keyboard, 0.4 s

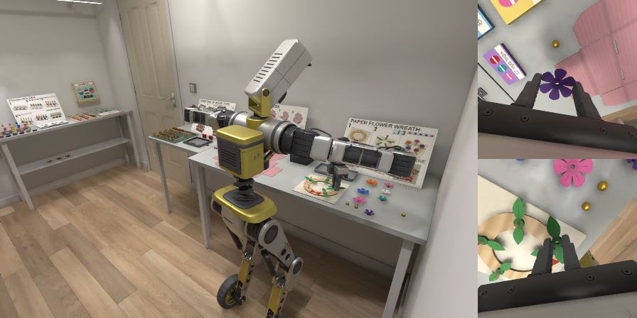R 423 614 1025, 0 100 -1, 6 -1 -100, 17. L -128 589 1634, 0 100 0, 16 0 -99, 52. Base. Camera 672, -2 40 91, 100 4 0

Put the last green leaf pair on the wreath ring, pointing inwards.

R> a70 w50 q7 x10 L> x10
